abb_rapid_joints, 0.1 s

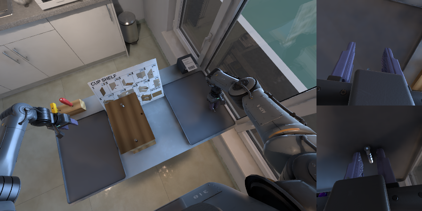R joints 51 32 -119 26 -61 26 94, 334 -509 24, -42 0 -91, 0 -100 0, 27. L joints 56 37 -68 47 -71 -17 92, 555 386 156, 0 -4 -100, 1 -100 4, 47. Torso joints 642. Base. Camera 209 -21 947, 30 -13 -94, -40 -92 0
T_ROB_R: MoveAbsJ [51.4,32.3,-119.4,26.5,-60.6,25.9,94.3], vmax, fine, tool0;
T_ROB_R: g_MoveTo 26.6;
T_ROB_L: MoveAbsJ [56.2,36.8,-67.8,46.5,-71.1,-16.8,92.0], vmax, fine, tool0;
T_ROB_L: g_MoveTo 47.4;
Set_torso [642.3];
Set_base [0.0,0.0,0.0];

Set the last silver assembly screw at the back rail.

T_ROB_R: MoveAbsJ [51.0,31.6,-120.0,25.2,-60.2,26.7,94.2], vmax, fine, tool0;
Set_base [0.1,0.0,0.0];
